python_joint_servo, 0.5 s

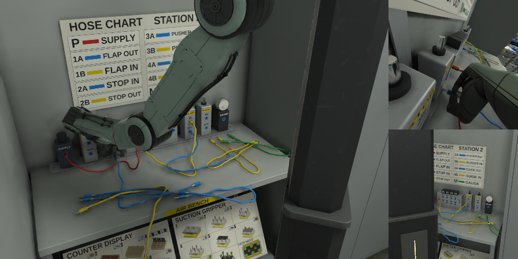R joints 18 30 54 -39 -90 124, 594 -324 39, 19 -19 -96, -71 -70 0, 0, tips 22 44 128, 24 68 131, 8 54 75, -14 52 67. Torso joints 761. Base. Camera -57 642 733, 28 -84 -46, -95 -32 0
arm.servo_j([0.318, 0.528, 0.949, -0.689, -1.579, 2.167])
arm.gripper.move(0.000)
arm.move_thumb(0.022, 0.044, 0.128)
arm.move_index(0.024, 0.068, 0.131)
arm.move_middle(0.008, 0.054, 0.075)
arm.move_ring(-0.014, 0.052, 0.067)
torso.move(0.761)
base.move(0.000, 0.000, 0.000)

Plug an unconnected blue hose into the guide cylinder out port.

arm.servo_j([0.330, 0.595, 0.832, -0.690, -1.533, 2.188])
arm.move_thumb(0.024, 0.056, 0.122)
arm.move_index(0.027, 0.056, 0.123)
